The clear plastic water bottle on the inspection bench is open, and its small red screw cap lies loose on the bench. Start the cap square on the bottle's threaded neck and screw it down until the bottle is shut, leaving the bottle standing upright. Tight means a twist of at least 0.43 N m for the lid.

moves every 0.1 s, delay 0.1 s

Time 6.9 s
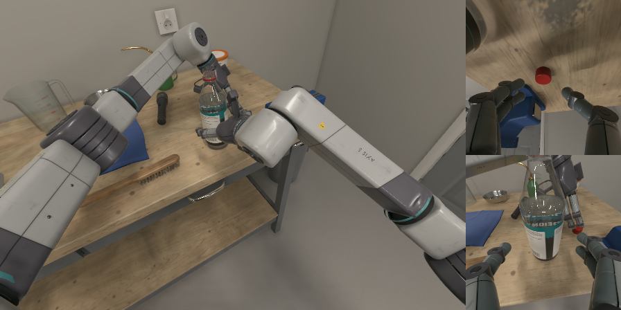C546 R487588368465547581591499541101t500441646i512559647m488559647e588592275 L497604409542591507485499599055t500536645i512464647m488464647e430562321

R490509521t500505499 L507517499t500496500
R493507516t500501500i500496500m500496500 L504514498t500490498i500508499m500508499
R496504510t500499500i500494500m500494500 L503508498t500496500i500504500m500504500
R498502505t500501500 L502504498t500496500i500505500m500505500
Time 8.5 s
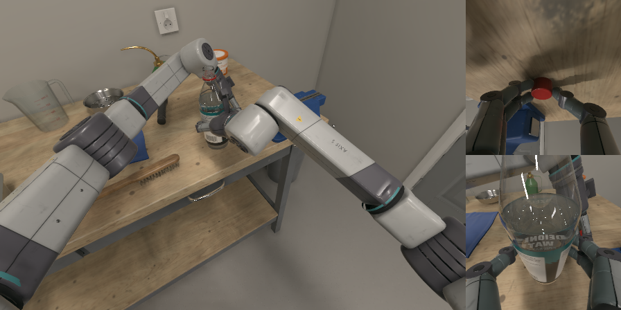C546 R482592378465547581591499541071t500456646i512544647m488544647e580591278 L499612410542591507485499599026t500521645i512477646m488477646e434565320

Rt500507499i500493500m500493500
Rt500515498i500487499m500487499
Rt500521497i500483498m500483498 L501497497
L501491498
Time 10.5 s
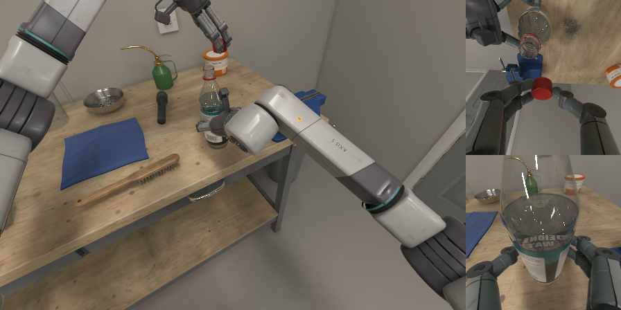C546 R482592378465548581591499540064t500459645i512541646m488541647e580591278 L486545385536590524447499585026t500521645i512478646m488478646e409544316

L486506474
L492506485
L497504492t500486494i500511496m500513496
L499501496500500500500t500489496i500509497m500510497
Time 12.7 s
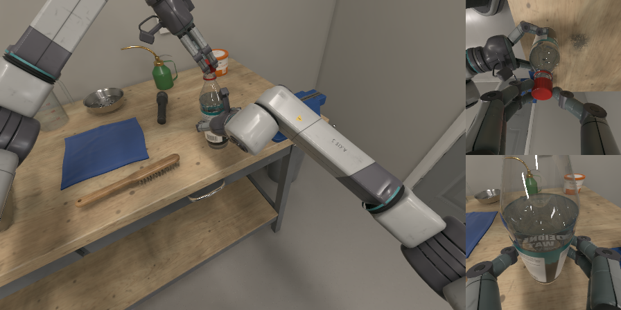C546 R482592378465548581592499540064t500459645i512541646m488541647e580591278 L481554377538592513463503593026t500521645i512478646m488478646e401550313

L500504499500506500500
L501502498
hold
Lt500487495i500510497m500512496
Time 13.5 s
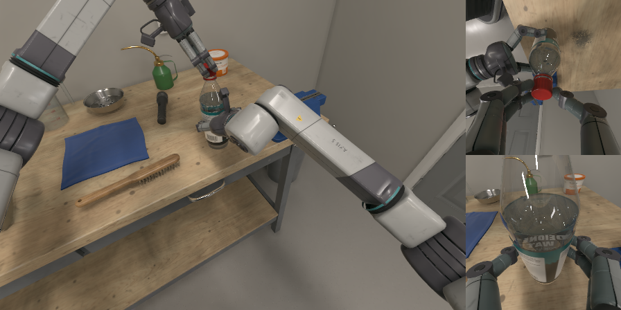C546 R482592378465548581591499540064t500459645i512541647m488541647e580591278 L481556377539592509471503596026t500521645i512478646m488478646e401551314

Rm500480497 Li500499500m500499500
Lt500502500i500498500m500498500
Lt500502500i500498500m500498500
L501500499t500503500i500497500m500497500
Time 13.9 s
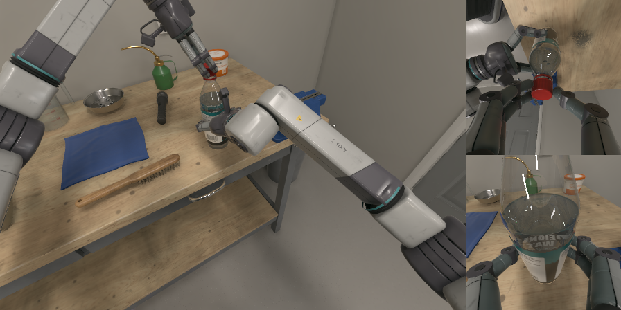C546 R482592378465548581591499540064t500460645i512541646m488540647e580591278 L481556377539592509471503596031t500523645i512476646m488475647e401551314

Lt500509500i500491500m500492500
Lt500511500i500489500m500491500
Li500492501
Lm500496500
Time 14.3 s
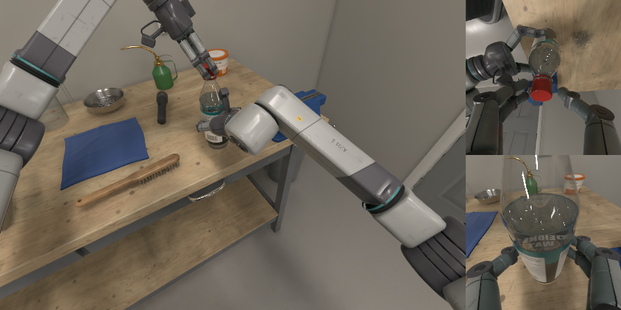C546 R482592378465548581591499540064t500460645i512540647m488540647e580591278 L481556377539592509471503596048t500533645i512467646m488468647e401552314

Lt500502501i500499500
hold
L501498498499499501500
L501497498498496502500
L502497498495489504500
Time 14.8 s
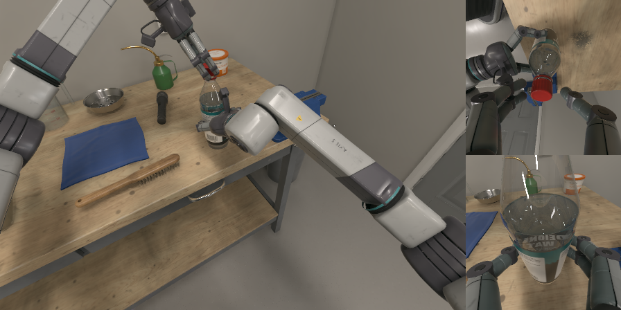C546 R482592378465548581591499540064t500460645i512540647m488540647e580591278 L481556377538592509470504595053t500536646i512465646m488466647e401551314

L502497498491482507500
L502497498488476508500
L502497498487471509500
L502498498488467510500e519479505
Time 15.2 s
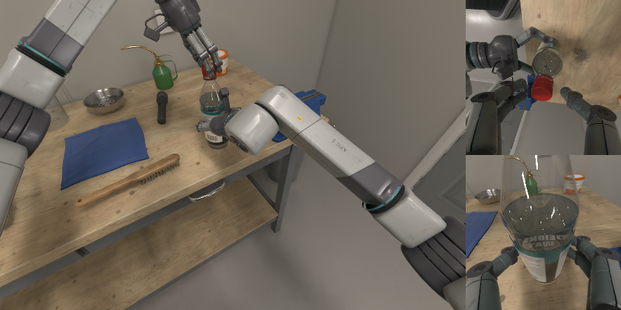C546 R482592378465548581591499540064t500460645i512540647m488540647e580591278 L481555377528596505444512582053t500536646i512465646m488466647e405547315

L503498499489465511500e519473503
L503498498491465511500e517472501
L502499498492465512500e519473500
L502499498493465511500e518474498
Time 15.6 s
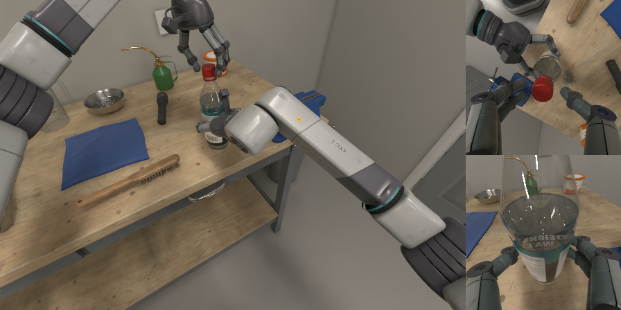C546 R482592378465548581592499540064t500460645i512540647m488540647e580591278 L482556377511599499410510543053t500536646i512465646m488466647e411538316

L503498498495465510500e519476498
L502500498497468508500t500498500i500501500m500502500e515484498
L501500498499470505500t500492498i500505499m500506499
L500499499500476502500t500495500i500505500m500505500
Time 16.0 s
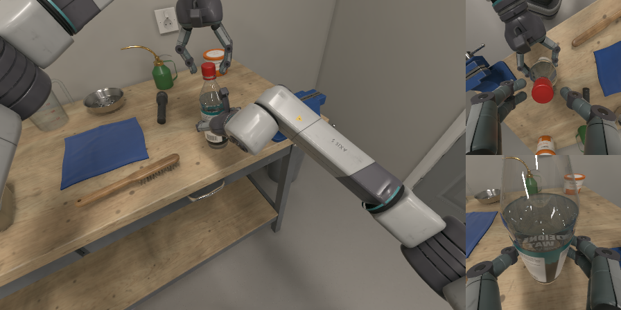C546 R482592378465548581591499540064t500460645i512540647m488540647e580591278 L482556377499600495400499495052t500535646i512466646m488466647e417528315

L500499498500484501500t500499500i500501500m500501500
L501499498500492500500t500494500i500504500m500504500
L501499498500497500500t500498500i500502500m500502500
Lt500495500i500504500m500505500
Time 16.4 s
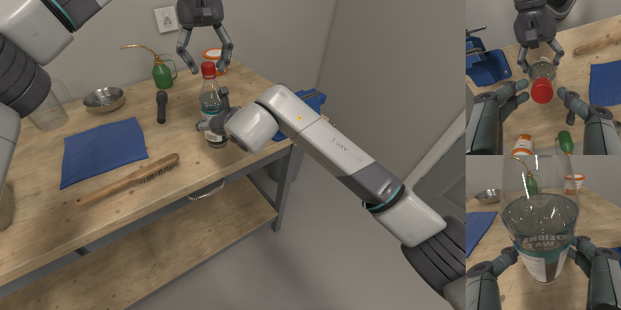C546 R482592377465548581591498540064t500460645i512540647m488540647e580591278 L482556377500600494403498475041t500529645i512470646m488471646e418527315

Lt500496500i500504500m500505500
Lt500495500i500504500
Lt500495500i500504500m500505500
Lt500496500i500504500m500505500
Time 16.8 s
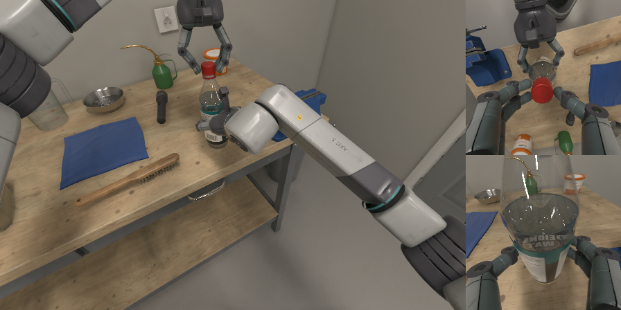C546 R482592377465548581591499540064t500460645i512540647m488540647e580591278 L482556377499600494403498475031t500524645i512474646m488476646e418527315

Lt500501500i500504500
Lt500501500i500504500m500499500
Lt500493498i500503499m500505499
Lt500483494i500509497m500511496
Lt500482494i500511497m500513496
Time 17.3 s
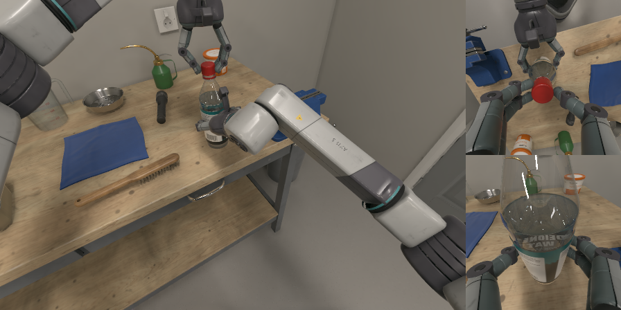C546 R482592377465548581591499540064t500460645i512540647m488540647e580591278 L482556377499600494403498475028t500523645i512477646m488478647e418527315

Li500511497
Lt500484494i500512497m500513496
Lt500484494
Lt500483493i500512496m500514495
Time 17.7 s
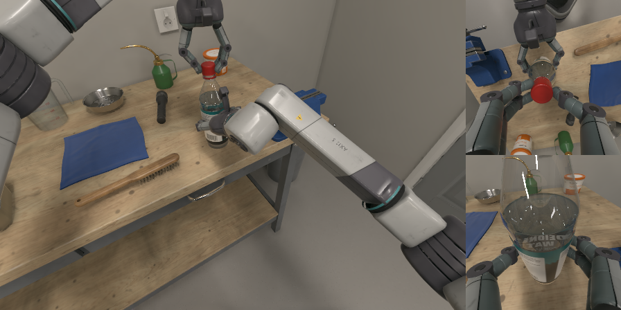C546 R482592377465548581591499540064t500460645i512540647m488540647e580591278 L482556377499600494403498475025t500521645i512478646m488479646e418527315

Li500513496
L501499498500507500500t500477490i500517494m500519493
L501500498500520500500t500475489i500518493m500520493
L501500499500533500500t500475488i500519493m500521492
L501501499500541500500t500473487i500521492m500522492
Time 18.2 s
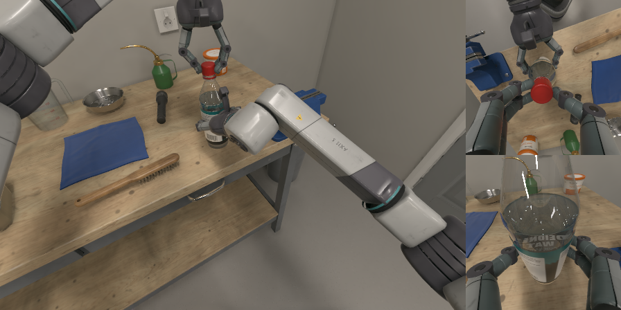C546 R482592377465548581591499540064t500460645i512540647m488540647e580591278 L482556377499600494401498487025t500520645i512478646m488479646e418527315

L501501499500546500500t500470485i500523491m500524490
L501500498500547501500
L501500498500548501500t500471485
L502500498500548501500
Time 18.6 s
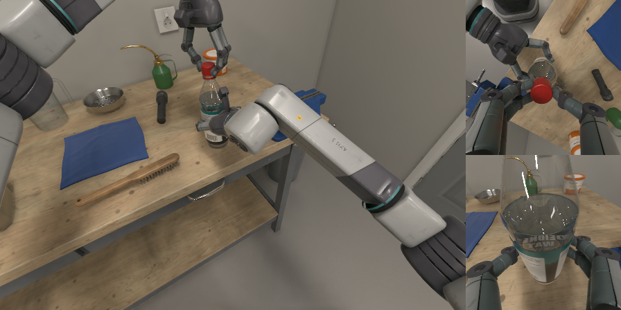C546 R482592377465548581591499540064t500460645i512540646m488540647e580591278 L481556377496600496412498548024t500520645i512478646m488479646e418528315

L501500499500547500500
L501500498500547500500
L500500498500548500500
L501500498500548501500
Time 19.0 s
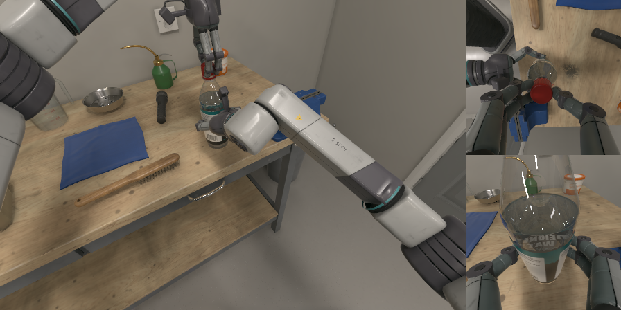C546 R482592377465548581591498540064t500460645i512540646m488540647e580591278 L481556377494600499463498593024t500520645i512478646m488479646e418528315

L501500498500548501500
L501500498500548501500
L500500498500548500500
L500500498500547500500
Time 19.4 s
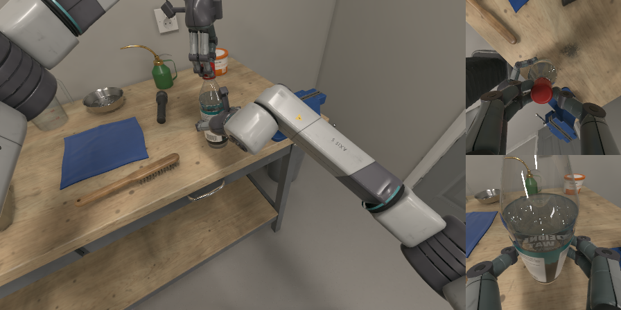C546 R482592377465548581592498540064t500459645i512540647m488540647e580591278 L481556377494600503530499595024t500520644i512478646m488479646e419529316

L500500498500547500500
L500501498500546500500
L500500498500547500500
L500500498500547501500
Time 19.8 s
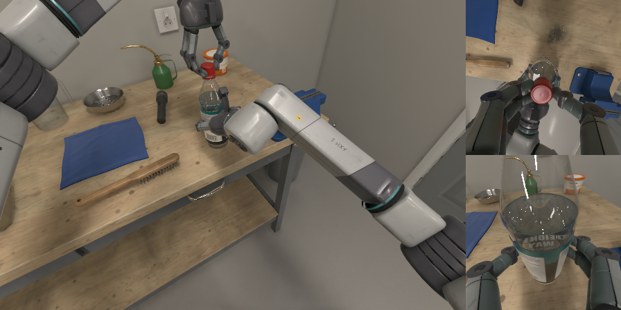C546 R482592377465548581592498540064t500459645i512540647m488540647e580591278 L481557378498600506584499555024t500520644i512478646m488479646e419529316

L500500499500548501500
L500500499500548500500
L499500498499547500500
L499500498500544500500
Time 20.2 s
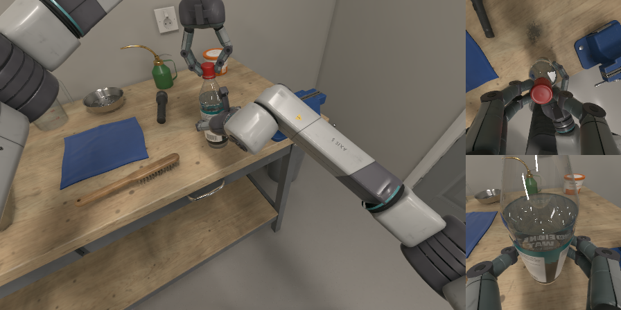C546 R482592378465548581592498540064t500459645i512540647m488540647e580591278 L481557379501600506599499490024t500520644i512478646m488479646e419530316

L500500499500540500500
L500500499500537500500
L500500499500533500500
L500500499500530500500
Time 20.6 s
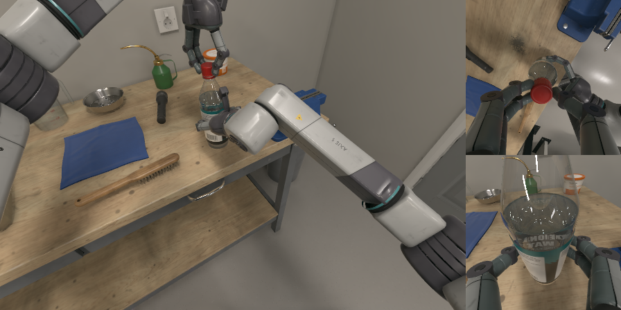C546 R482592378465548581592498540064t500460645i512540647m488540647e580591278 L482557379504600503577499436024t500520644i512478646m488479646e418530316

L500500499500525501500
L500501499500522501500
L500500499500521500500
L500500499500522500500
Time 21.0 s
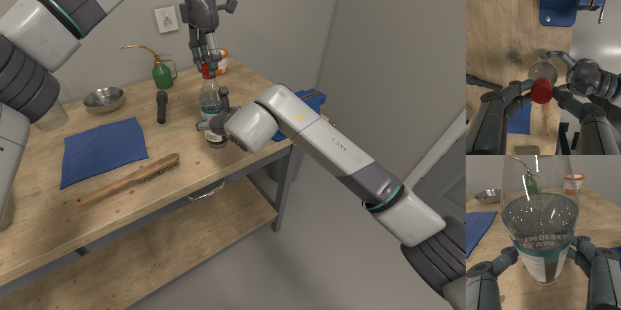C546 R482592378466548581592499540064t500460645i512540647m488540647e580591278 L482557379505600501548499412024t500520644i512478646m488479646e419530316

L500500499500523500500
L500501498500520500500
L501501498500515500500
R501498499500500500500 L501498499500498500500
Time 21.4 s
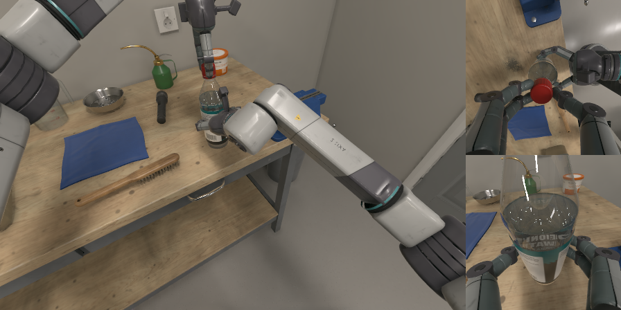C546 R482592378466548581592499539064t500459645i512540646m488540646e579591278 L482557378505600500520499402024t500520644i512478646m488480646e418530316

hold
hold
hold
hold
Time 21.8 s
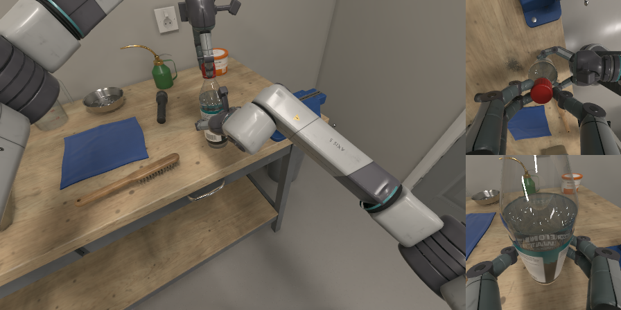C546 R482592378467548581593499538064t500459645i512540646m488540646e579591278 L482557378505600500523499403024t500520644i512478646m488480646e418530316

Rt500520496i500486498m500486498 Lt500478491i500518494m500518494
Rt500507500i500495500m500495500 L501499498t500492497i500507498m500506498
Rt500499500i500501500m500501500 Lt500501500i500499500m500499500
Rt500499500i500501500m500501500 Lt500501500i500499500m500499500
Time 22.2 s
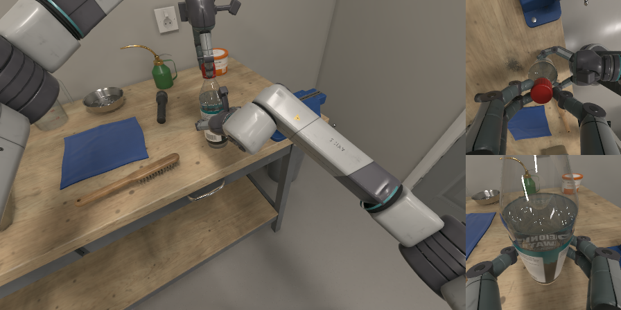C546 R482592378467548581592499538065t500458645i512540646m488540646e579591278 L482557378505600500523499403025t500520645i512477646m488479646e418530316

Rt500499500i500501500m500501500 Lt500501500i500498500m500498500
Rt500499500i500502500m500502500 Lt500501500i500498500m500498500
Rt500496500i500505500m500505500 Lt500506500i500495500m500494500
Rt500490500i500512500m500512500 Lt500514500i500489500m500488500
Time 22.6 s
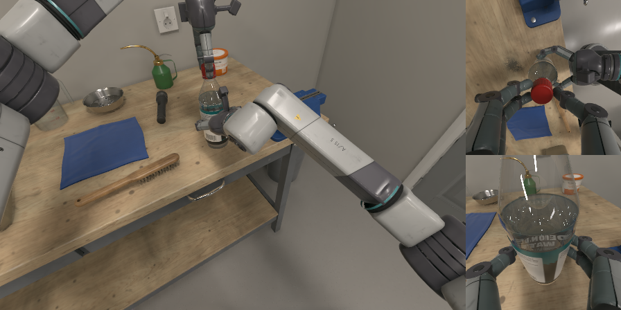C546 R482591378466548581592499539071t500455646i512543646m488543646e579591278 L482557378505600500522499403030t500523645i512475646m488477646e418530316

Rt500484499i500515500m500515500 Lt500521499i500484500m500484500
Rt500486500i500514500m500514500 Lt500516500m500486500
Lt500508500
Rt500497500
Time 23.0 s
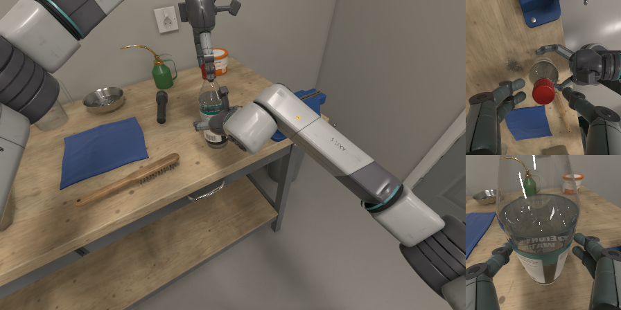C546 R482592378466548581592499539099t500441645i512557647m488557647e579591278 L482557378505600500522499402062t500541645i512461646m488462646e418530316

Ri500501500
hold
hold
hold
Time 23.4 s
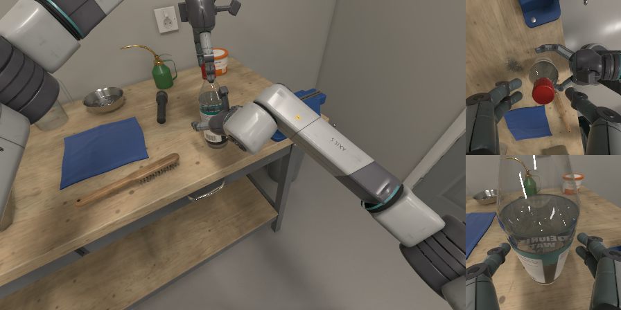C546 R482592378466548581592499539105t500438645i512561647m488561647e579591278 L482557378505600500522499402068t500543645i512458646m488458646e418530316

R501498497 L501497498
R504497492 L501492498e505494499
R507495485 L500484497501500500500e505485497
R513490474e507502497 L499473494504500499500e499479493
R517484464e523503489 L498464489508500498500e491478490
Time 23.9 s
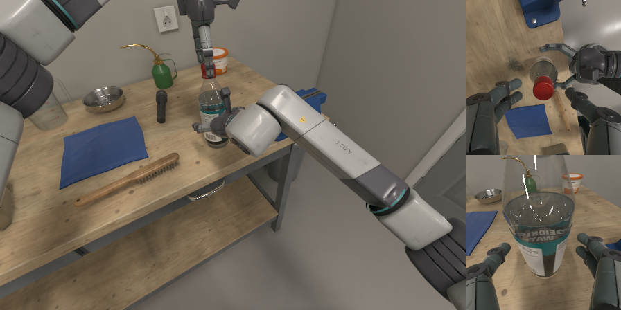C546 R484591373466548581592499539105t500438645i512561647m488561647e582592277 L482553378505600501522500402068t500543645i512458646m488458646e419527315

R519482458e526502489 L496467482512500496500e477487489
R519479457e526500489 L495474477516500494500e466494487
R518477458e522499491 L492482475518500494500
R516477462 L491484473518500494500
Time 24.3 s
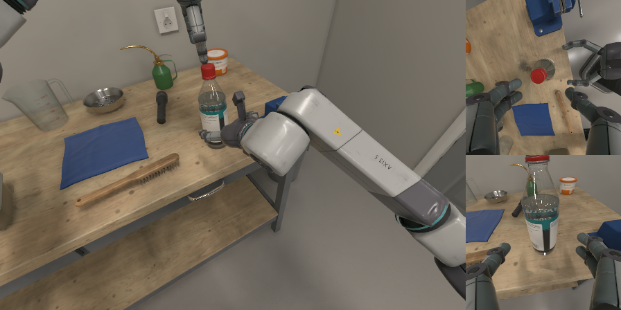C546 R492583357466547581592499539106t500438645i512561647m488561647e592593273 L480541372512597520523517404068t500543645i512458646m488458646e408521310

R512482472 L491488472517500494500
R509487482 L491490472515500494500
R505493492 L493493477510500496500
R502497497 L495494482506500498500
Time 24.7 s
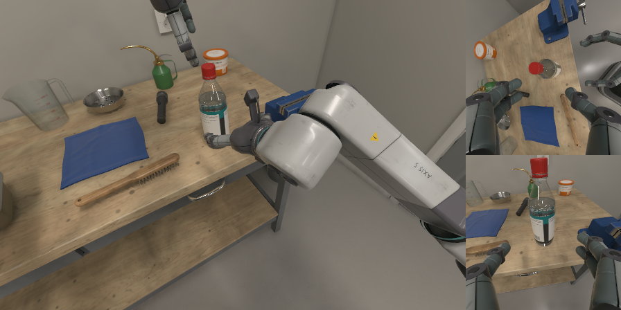C546 R496577347466548581592499539106t500438645i512561647m488561647e598592271 L476536362519588542525537411068t500543645i512458646m488458646e391523303

L498497490
hold
L501498498
hold
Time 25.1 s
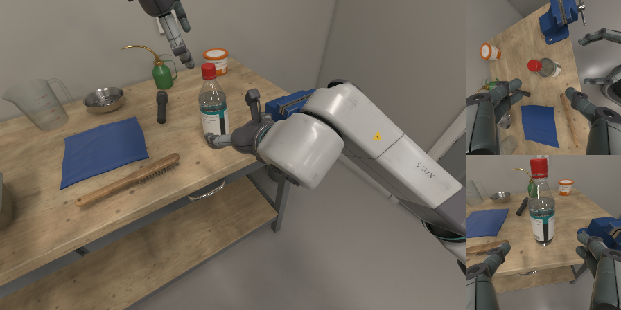C546 R497577347466548581592499539106t500438645i512561647m488561647e598591270 L475535359520587545525540412068t500543645i512458646m488458646e387524300

hold
hold
hold
hold
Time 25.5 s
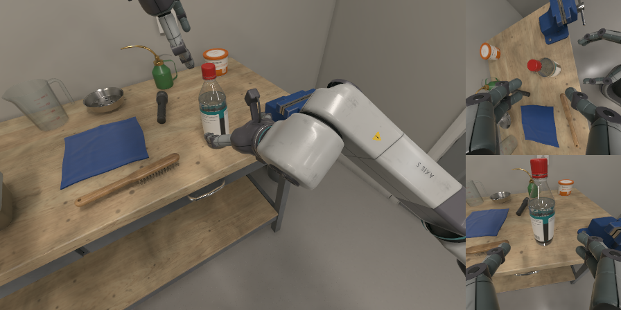C546 R496577347466548581592499539106t500438645i512561647m488561647e598591271 L475535358520587545525540412068t500543645i512458646m488458646e387524300

hold
hold
hold
hold
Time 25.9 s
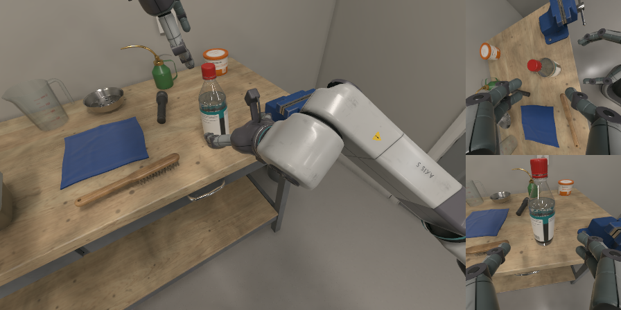C546 R496577347466548581592499539106t500438645i512561647m488561647e598591270 L475535358520587545525540412068t500543645i512458646m488458646e387524300

done
